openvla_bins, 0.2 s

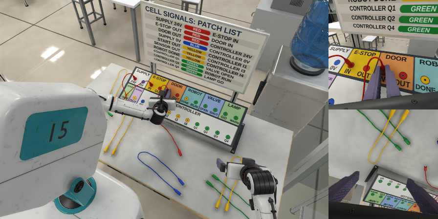R 283 214 852, 8 6 100, -99 -11 8, 128. L 19 -96 1169, 19 -48 86, 98 4 -19, 11. Base. Camera 981, 0 -62 -79

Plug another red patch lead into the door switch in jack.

128 128 128 128 128 128 255 126 125 119 128 128 128 0 128 128 128
